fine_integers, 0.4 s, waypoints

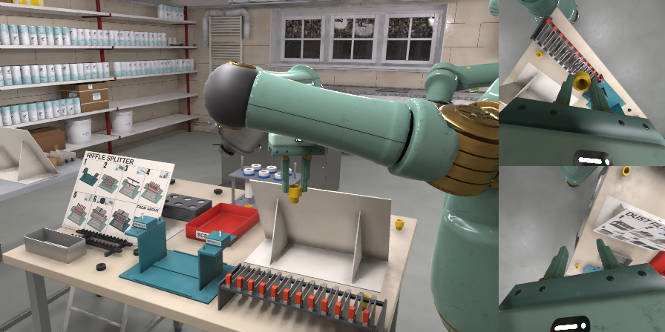R 388 -260 373, 0 0 -100, 42 91 0, 54. L 391 225 374, 0 0 -100, 43 90 0, 30. Base. Camera -275 786 663, 80 -53 -27, -55 -83 1
38800,-25997,37257,6821,30650,-26,5378,39111,22473,37414,6893,30629,1,2992,0,0,0

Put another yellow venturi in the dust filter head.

37371,-11071,36381,8671,30202,41,4883,39065,22453,37375,6880,30615,-7,2638,-1,29,-2
